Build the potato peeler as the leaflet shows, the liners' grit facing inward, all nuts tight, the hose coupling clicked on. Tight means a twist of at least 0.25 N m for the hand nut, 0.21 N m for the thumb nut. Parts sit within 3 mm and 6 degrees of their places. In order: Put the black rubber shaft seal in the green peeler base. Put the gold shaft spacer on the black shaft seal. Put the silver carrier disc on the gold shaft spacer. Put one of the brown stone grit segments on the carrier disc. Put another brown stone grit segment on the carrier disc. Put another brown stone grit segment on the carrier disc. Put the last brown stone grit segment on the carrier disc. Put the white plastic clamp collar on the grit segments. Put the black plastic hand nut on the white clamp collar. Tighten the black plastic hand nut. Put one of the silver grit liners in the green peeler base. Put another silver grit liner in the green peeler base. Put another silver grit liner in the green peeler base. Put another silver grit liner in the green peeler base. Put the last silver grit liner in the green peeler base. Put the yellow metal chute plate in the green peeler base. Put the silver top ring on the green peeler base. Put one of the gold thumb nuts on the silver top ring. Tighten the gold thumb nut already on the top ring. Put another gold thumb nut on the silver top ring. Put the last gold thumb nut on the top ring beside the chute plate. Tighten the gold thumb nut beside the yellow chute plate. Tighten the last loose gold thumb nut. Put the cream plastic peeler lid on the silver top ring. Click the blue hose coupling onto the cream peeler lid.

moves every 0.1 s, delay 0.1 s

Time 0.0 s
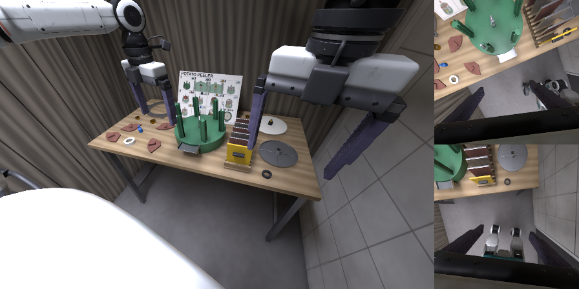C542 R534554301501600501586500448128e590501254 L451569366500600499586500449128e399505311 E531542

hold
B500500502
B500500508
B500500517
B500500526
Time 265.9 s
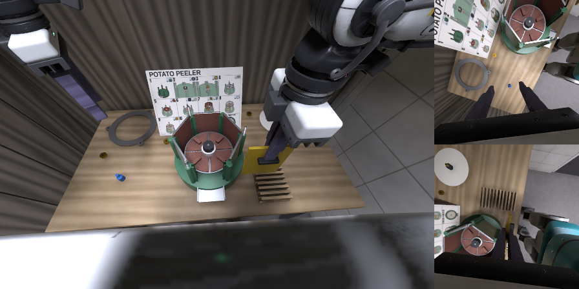C556 R526575299502600499507499400007e600509298 L424568329499600499556500417070e378522272 E497556

R455488508e456488516
R458493508e460491513
R463497506e465495510
R468499504e469497507
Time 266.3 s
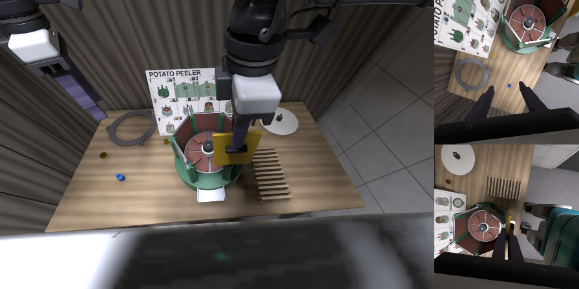C556 R507571303502600499507499400007e581505304 L424568329499600499556500417070e379522272 E497556

R473500503e474498505
R478500503e480499503
R485504502
R491509501
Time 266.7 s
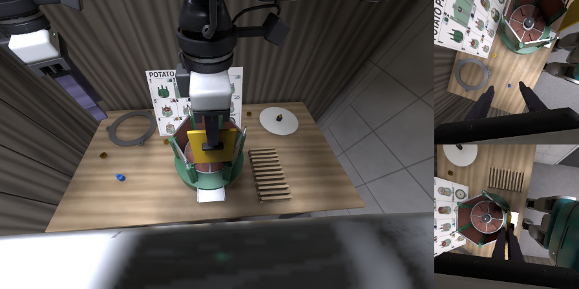C556 R496571304502600499507499400007e572504306 L424568329499600499556500417070e379522272 E497556

R496510500
R498509500
R499506500
R500502500
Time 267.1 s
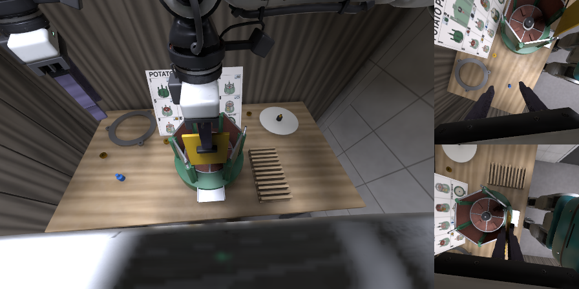C556 R494576304501600500507499400007e570506306 L424568329499600499556500417070e378522272 E497556

hold
hold
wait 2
R500499501500499500500
R500500502
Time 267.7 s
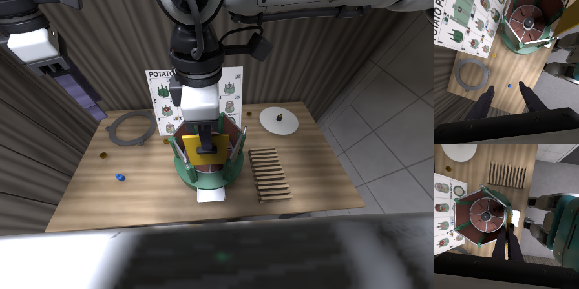C556 R494576304501600500507499400007e570506306 L424568329499600499556500417070e378522272 E497556

R500502502
R500504500
R500505500
R500505500
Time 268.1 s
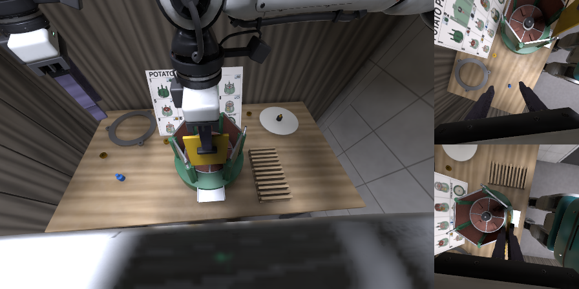C556 R494578305501600500508499400007e570507307 L424568329499600499556500417070e378522272 E497556

R500504500
R500503500
hold
hold
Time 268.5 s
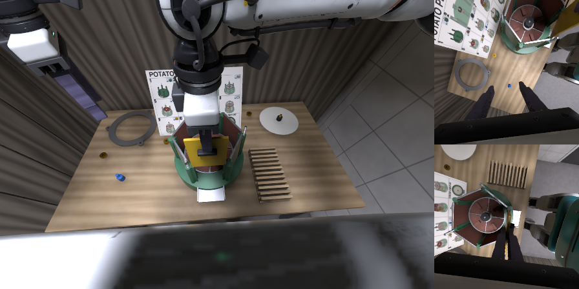C556 R494579305501600499508499400007e570508307 L424568329499600499556500417070e378522272 E497556

hold
R500504500
R500510500
R500519500
R500525500
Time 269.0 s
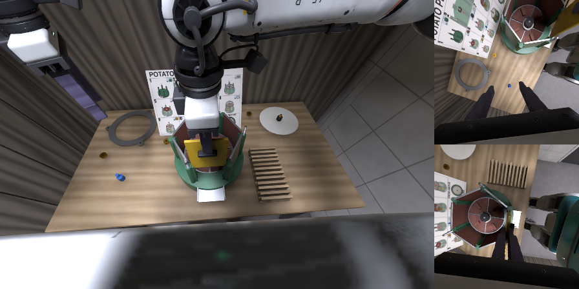C556 R494584305501600500507499400007e570510308 L424568329499600499556500417070e378522272 E497556

R500530500
R500531500
R501530500
R501528501
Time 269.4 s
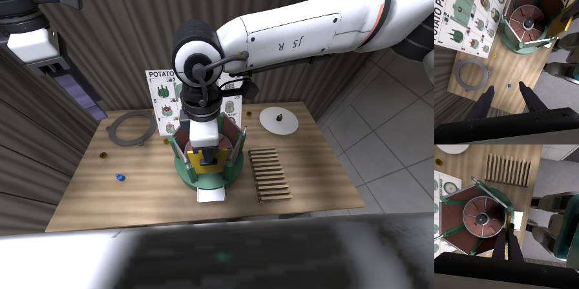C556 R494596305501600500508499400007e569517310 L424568329499600499556500417070e378522272 E497556

R500524501
R499519501e496506502
R499513501
R499508501
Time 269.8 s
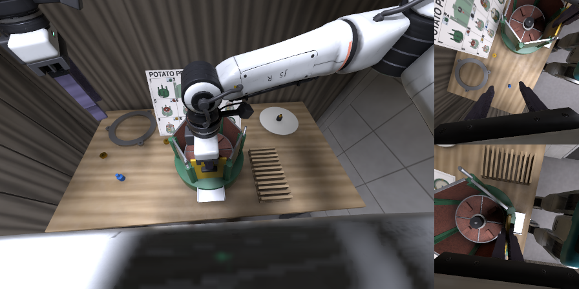C556 R494607305502600499507499400007e568521311 L424568329499600500556500417070e378522272 E497556

hold
hold
hold
R500500501501500500515
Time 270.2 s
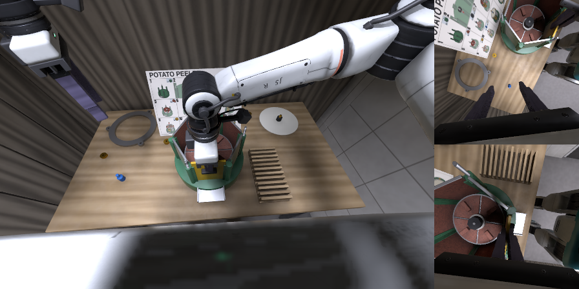C556 R494609305501600499507499400007e568522311 L424568329499600499556500417070e378522272 E497556

hold
hold
hold
hold
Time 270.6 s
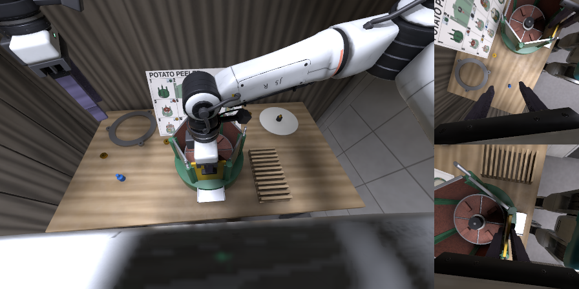C556 R494609305501600500507500400022e568522311 L424568329499600499556500417070e378522272 E497556

hold
hold
hold
R500494499
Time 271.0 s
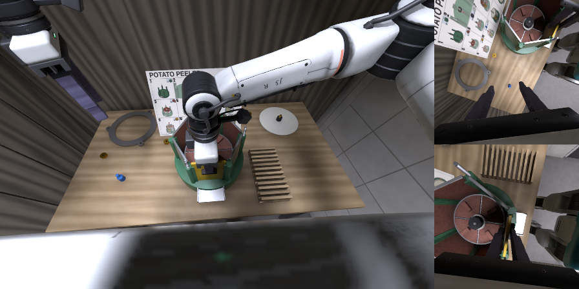C556 R494609305501600500507500400022e568522311 L424568329499600499556500417070e378522272 E497556

R500487499
R500480500
R500474500
R499470500
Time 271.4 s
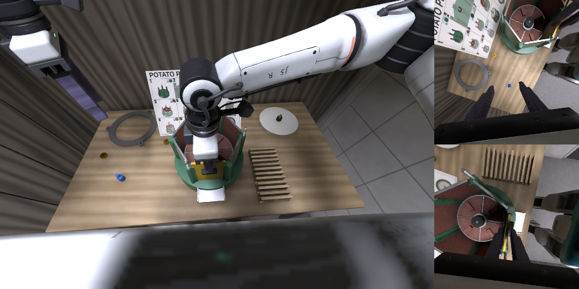C556 R494600305501600500507500400022e569518310 L424568329499600499556500417070e378522272 E497556

R499469500499500500528
R501471502499498500500
R504476503500497500500
R508484505500494500500
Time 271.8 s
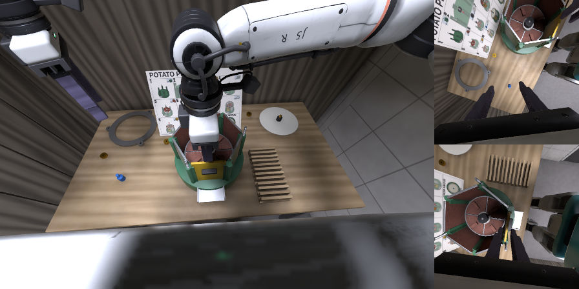C556 R495587306501600500511500401032e571513309 L424568329499600499556500417070e378522272 E497556

R511491508500492499500
R515496511500490499500
R518499514500487500500
R521500516500485500500
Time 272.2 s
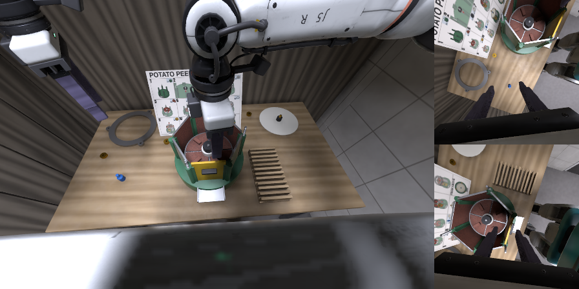C556 R501585310501600500525500403050e577513308 L424568329499600499556500417070e378522272 E497556

R523499517500483500500
R524498517500482500500
R524499517500482500500
R523499518500482499500
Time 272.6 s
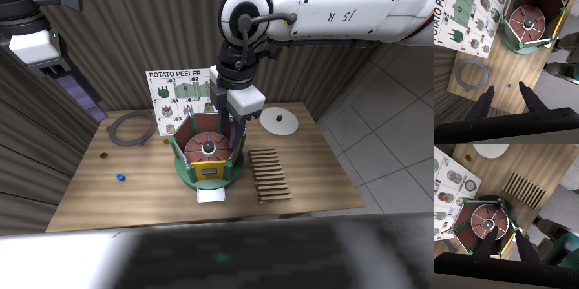C556 R511585317501600500550500413050e587516306 L424568329499600499556500417070e378522272 E497556

R523499519500483499500
R523500519500483500500
R524500519500482500500
R524499519500482499500
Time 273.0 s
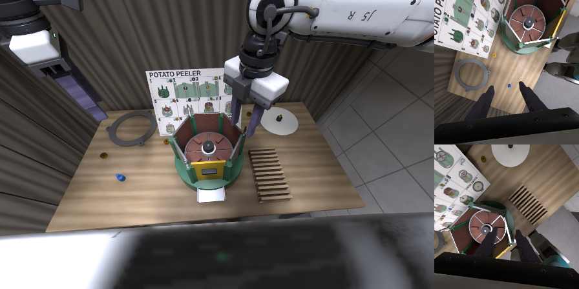C556 R522585325501600500571500430050e595519304 L424568329499600499556500417070e378522272 E497556

R523498518500482499500
R523499517501482500500e513501493
R523500518501482500500
R522499518500482500500
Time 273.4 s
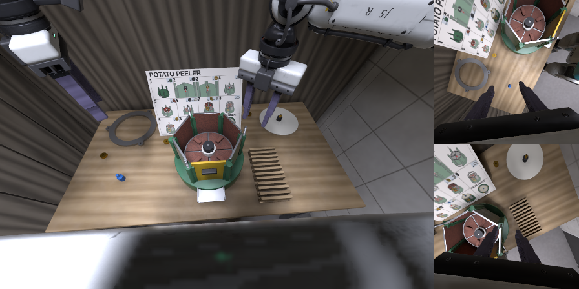C556 R532584333501600501588500452050e600520301 L424568329499600499556500417070e378522272 E497556

R522498517500482500500
R524498518500483499500
R524498518500483499500
R522498517500483500500
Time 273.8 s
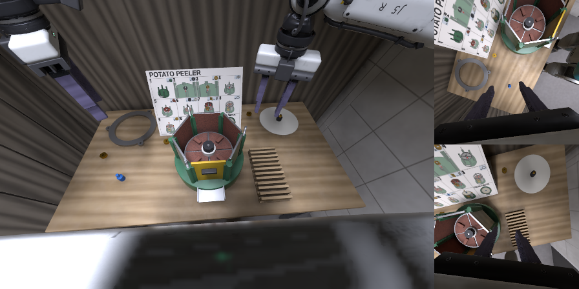C556 R542583341501600501597499477050e604522299 L424568329499600500556500417070e378522272 E497556

R520499516501484500500
R517499514501486499500
R515499513500489499500
R512499510500491500500
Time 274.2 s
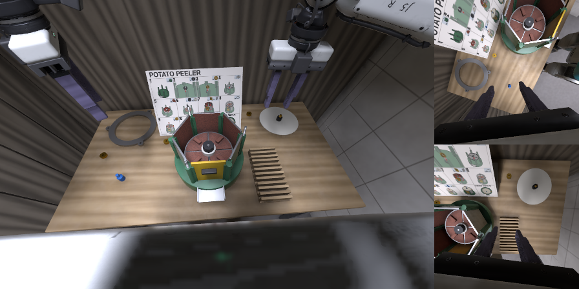C556 R551582347501600501600499498050e606523298 L424568329499600499556500417070e378522272 E497556

R510500507500493500500
R507500505501495500500
R504500504501497500500
R502500502500498500500
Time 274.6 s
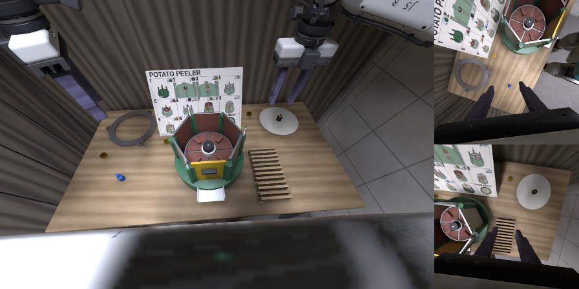C556 R554582349500600502600500506050e607523297 L424568329499600499556500417070e378522272 E497556

hold
hold
L499501501500498500482
L498503501500495500500
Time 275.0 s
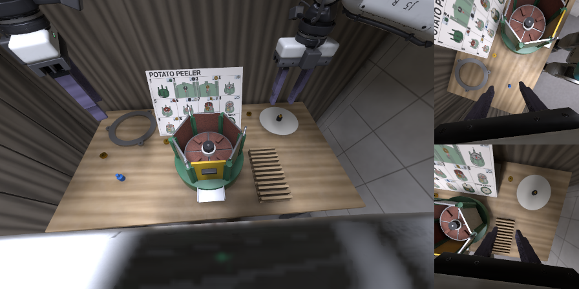C556 R554582350500600501600500507050e607523297 L424568329499600500557500418070e378522272 E497556

L497507502500492500500
L495509504500490500500
L494511505500487500500
L493512506500484500500
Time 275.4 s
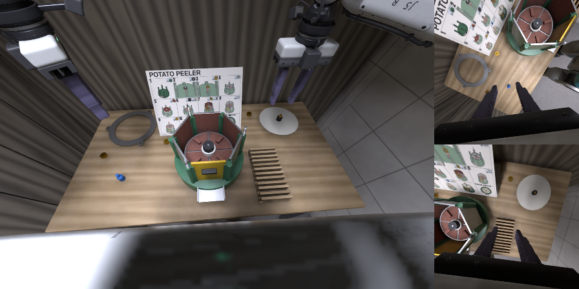C556 R554582350500600501600500507050e607523297 L422572330499600499569500427052e378523271 E497556

L492513506500482500500
L492514506500482500500
L491514507501482500500
L491514508501481500500
